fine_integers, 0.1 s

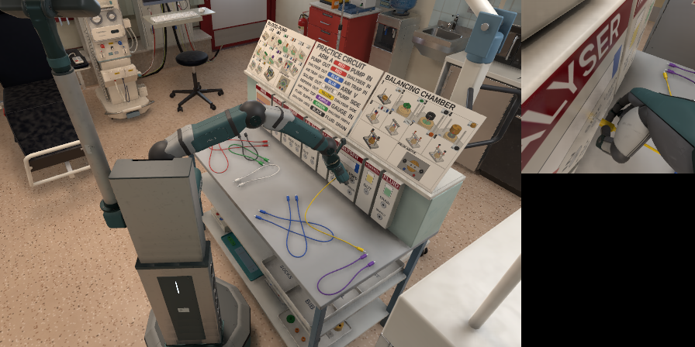R 248 -699 979, 64 -11 -76, -70 -49 -51, 2, tips 18 34 106, 19 57 108, 6 45 62. Base. Camera -916 -303 1978, 77 -3 -64, -4 -100 0
24801,-69878,97890,-23348,14268,-9353,152,1828,3441,10595,1934,5652,10781,624,4534,6239,0,0,0

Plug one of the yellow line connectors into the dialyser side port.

24854,-69935,97918,-23364,14270,-9353,0,2008,4412,10176,2099,4651,10132,626,4534,6166,3,0,-1
